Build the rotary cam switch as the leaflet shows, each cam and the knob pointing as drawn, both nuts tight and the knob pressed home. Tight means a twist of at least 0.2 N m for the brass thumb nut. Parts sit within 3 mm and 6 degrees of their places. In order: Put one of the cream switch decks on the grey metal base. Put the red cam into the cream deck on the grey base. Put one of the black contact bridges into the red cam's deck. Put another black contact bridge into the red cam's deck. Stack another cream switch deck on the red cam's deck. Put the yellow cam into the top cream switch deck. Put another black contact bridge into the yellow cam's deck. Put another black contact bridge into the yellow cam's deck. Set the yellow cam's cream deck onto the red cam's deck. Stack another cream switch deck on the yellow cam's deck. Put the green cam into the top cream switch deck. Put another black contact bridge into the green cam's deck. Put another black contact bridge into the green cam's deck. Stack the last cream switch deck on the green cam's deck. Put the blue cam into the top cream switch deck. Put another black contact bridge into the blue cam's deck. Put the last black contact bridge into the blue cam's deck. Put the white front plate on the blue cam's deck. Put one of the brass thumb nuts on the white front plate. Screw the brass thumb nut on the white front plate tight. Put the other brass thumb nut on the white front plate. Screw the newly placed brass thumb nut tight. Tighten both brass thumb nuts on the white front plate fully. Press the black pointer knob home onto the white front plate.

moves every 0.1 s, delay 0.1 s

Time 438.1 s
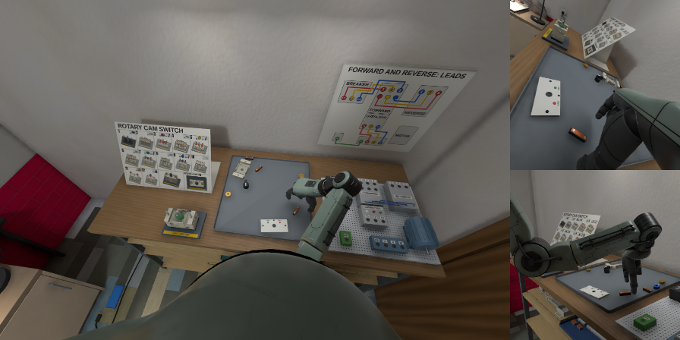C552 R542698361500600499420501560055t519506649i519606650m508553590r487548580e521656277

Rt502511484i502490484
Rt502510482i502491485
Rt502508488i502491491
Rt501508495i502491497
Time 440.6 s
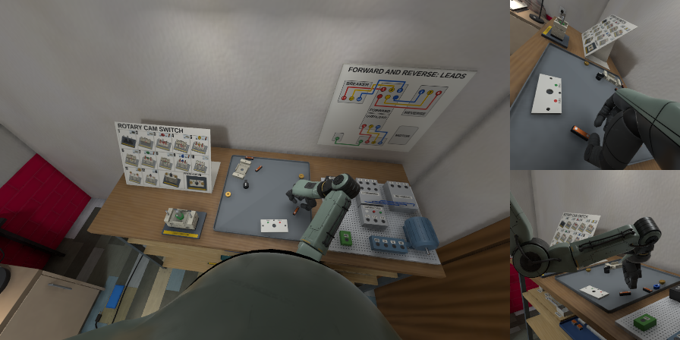C552 R543702361500600499421501561006t522538628i524574630m508553589r487549579e521656276

R500510499500501500500
R500505500
R500502500
hold
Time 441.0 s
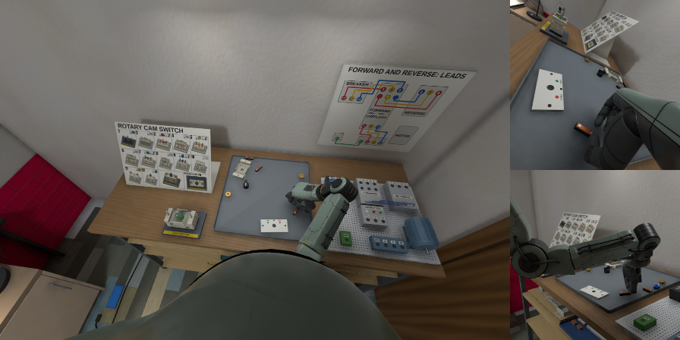C552 R543706361500600499422501563007t522537628i524575630m508553589r487549580e520657276

hold
R500501500t500502500i500499500
R501503500500501500500i500498499m500500499
R501504500i500499500m500500501
R501505500500501500500i500498500m500500499
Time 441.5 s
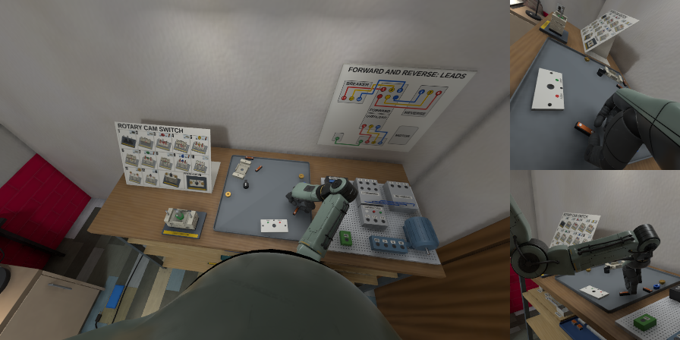C552 R543707360499600498423501563005t522539628i524573630m508552589r487549580e520657275

R501505500501501500500t501503499i501497499m500500496r500500497
R500505500501501500500t500500501i500500501m500500501r500500501
R500504500500501500500t500499500i500501500m500500502r500500501
R500503500
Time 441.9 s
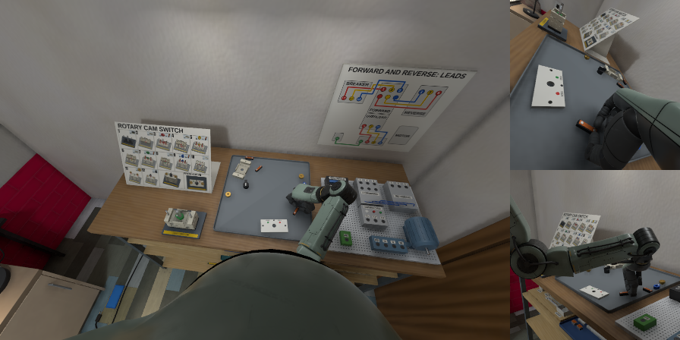C552 R543709361499600499424500564004t522540629i524573631m508552589r487548580e520657275

R500502500t500499500
R500502500
hold
hold
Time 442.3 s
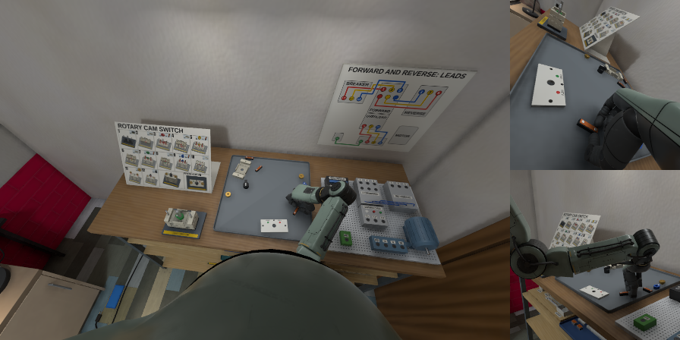C552 R543710361499600499424500565005t522539629i524573630m508552590r487549580e520657275

Rt500502500i500499500
Rt500505500i500496500
hold
Rt500504500i500496500
Rt500499500i500499500
Rt500501499i500498499m500500498r500500498
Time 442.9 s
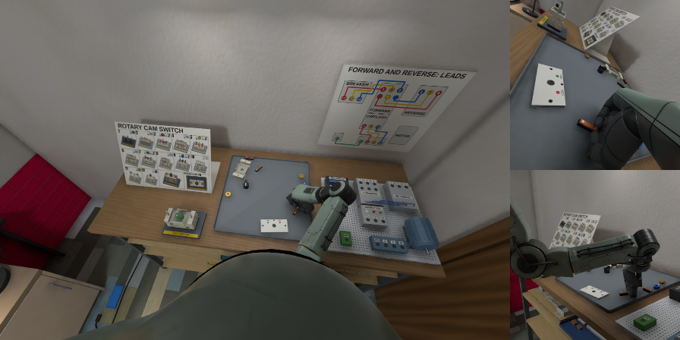C552 R543710361499600499424500565000t522543629i524571631m508552590r487549580e520657275

Rt501502498i501497498m500499496r500500496
Rt501504498i501496498
Rm500500496r500500496
Rt500503499i500497499m500500496r500500497
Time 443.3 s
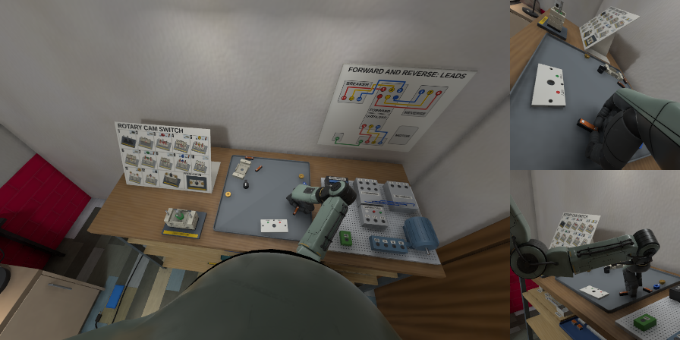C552 R543710361499600499424500565000t523543628i525570630m508552586r487549577e520657275

Rm500500496r500500497
Rm500500496r500500497
Rm500500496r500501497
hold
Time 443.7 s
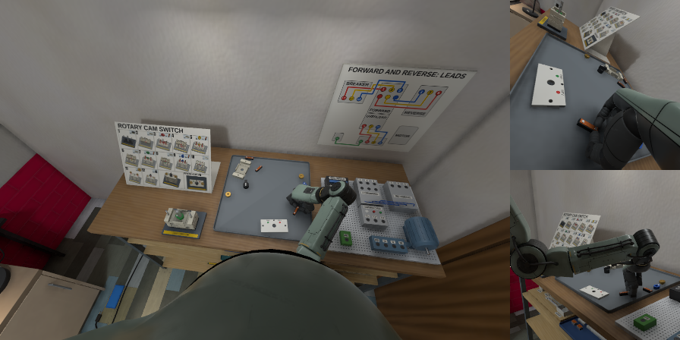C552 R543710361499600499424500565000t522543628i524569630m508552582r487549573e520657275

Rm500501498r500501498
hold
R500498500m500501499r500501498
R500496500
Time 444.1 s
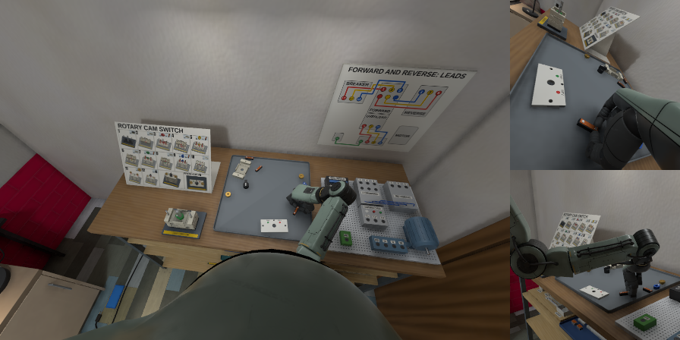C552 R543709361499600499424500565000t522543628i524569630m508553578r487550570e520657275

R500494500
R500493500
R500491500
R500491500
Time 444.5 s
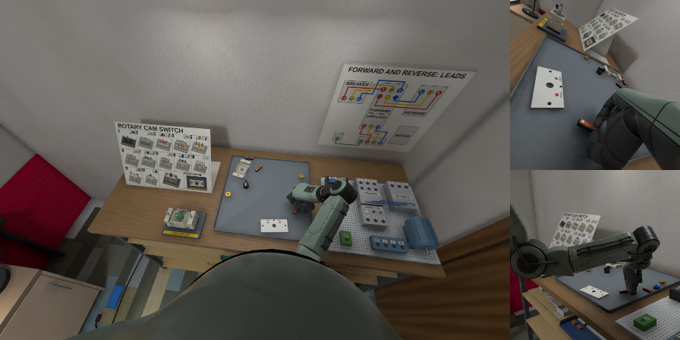C552 R543707361499600499424500565000t522543628i524569630m508553578r487551569e520657275

R500492500
R500493500
R500495500
hold
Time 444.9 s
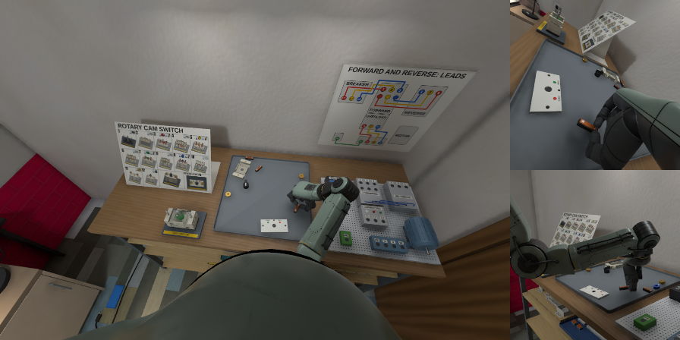C552 R543703361500600499424500565000t522543628i524569630m508553578r487551569e520657275

hold
hold
R497496500
R494492500
R490488500
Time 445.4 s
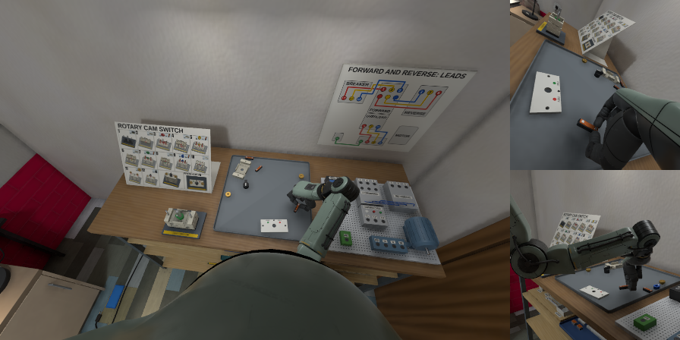C552 R543703361499600499424500565000t522543628i524569630m508553578r487551569e520657275

R487486500
R484487500500499500500
R481489500500498500500
R475491500500496500500
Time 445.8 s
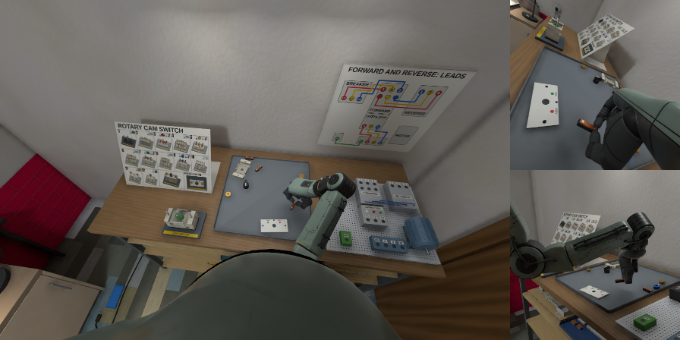C552 R537697361500600499423500564000t522543628i524569630m508553578r487551569e518658274

R469493500499495501500
R463493501499494501500
R459493502500493500500
R457493502500492500500
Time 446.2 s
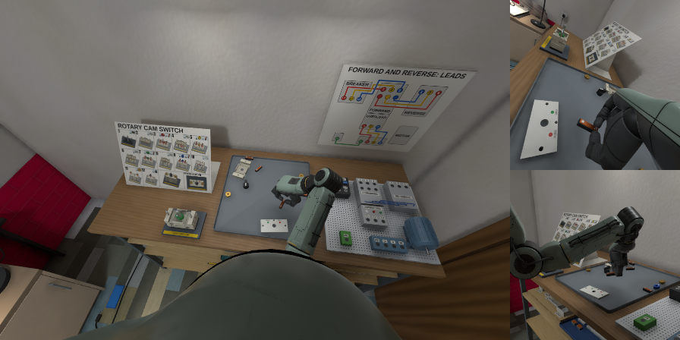C552 R524693361500600498419501558000t522543628i524569630m508553578r487551569e513659274

R457493501500492501500
R458493500500492501500
R458493500500492501500
R458494501500493501500
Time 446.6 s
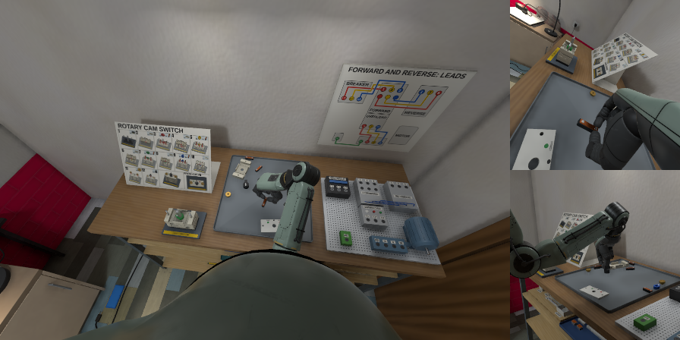C552 R505690361501600499412501548000t522543628i524569630m508553578r487551569e507659274

R458495501500493501500
R458496501501494501500
R457497501501496501500
R457499500501497502500
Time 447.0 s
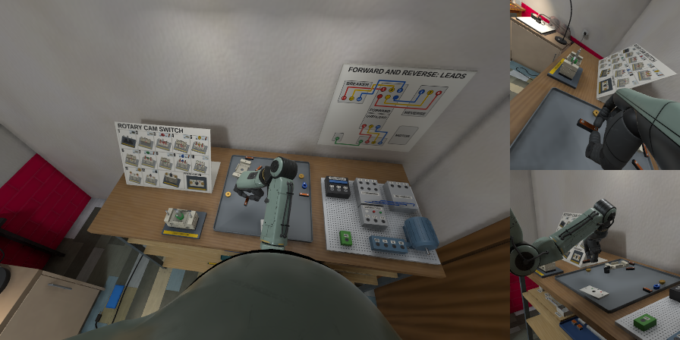C552 R483688362501600499407501538000t522543628i524569630m508553578r487551569e501660274

R457500500502496502500
R458500500502496501500
R458500500501496501500
R457500500501496502500
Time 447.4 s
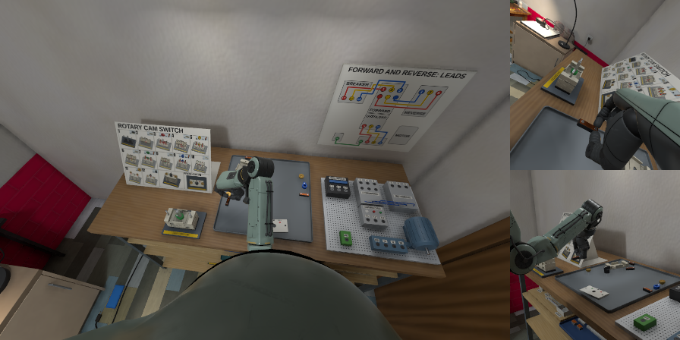C552 R466688362500600501406500533000t522543628i524569630m508553578r487551569e497660274

R457499500501496502500
R459499500501497501500
R462500500502497501500
R468501498502497501500
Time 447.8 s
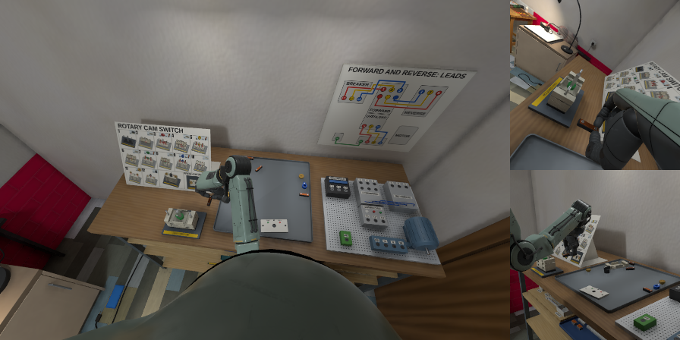C552 R447688362499600501404499528000t522543628i524569630m508553578r487551569e492659276

R475501495501498501500
R482502492501499501500
R486503490502499501500
R487503488502499501500
